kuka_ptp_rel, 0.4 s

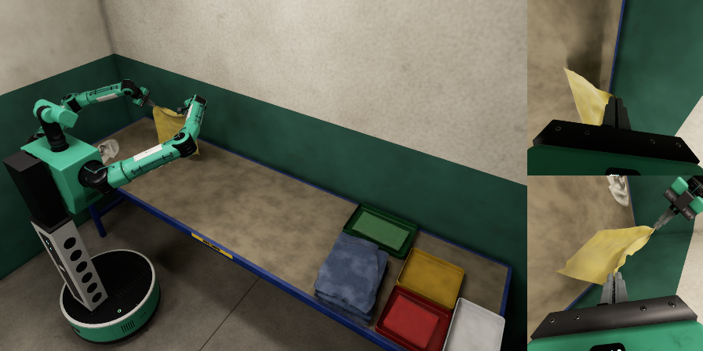R joints 112 39 -105 74 142 -58 37, 741 -151 395, 20 72 -66, 14 65 75, 2. L joints 95 35 -76 92 66 -80 -36, 743 146 372, 62 -10 -78, 78 -3 62, 2. Torso joints 635. Base. Camera -602 -1577 1470, 65 43 -63, 55 -84 0

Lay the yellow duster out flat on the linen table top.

R: PTP_REL {A1 -2.46, A2 1.27, A3 2.98, A4 0.54, A5 -2.02, A6 0.69, A7 2.42}
R: GRIP(1.5)
L: PTP_REL {A1 1.77, A2 -0.41, A3 -1.32, A4 -1.88, A5 1.01, A6 -0.88, A7 -3.62}
L: GRIP(0.7)
